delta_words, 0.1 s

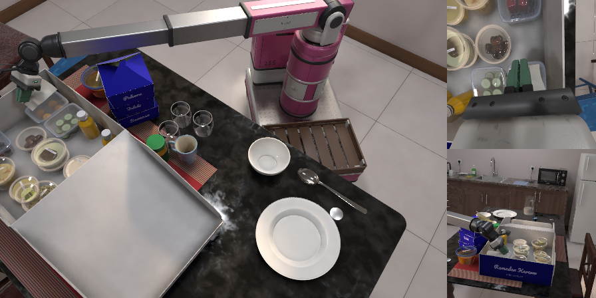R -730 927 797, -38 76 -52, -81 0 58, 1. Camera 1837, 0 85 53, 100 0 0

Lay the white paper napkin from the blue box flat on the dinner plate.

R up 11 near 1 tipaway 0 close 1
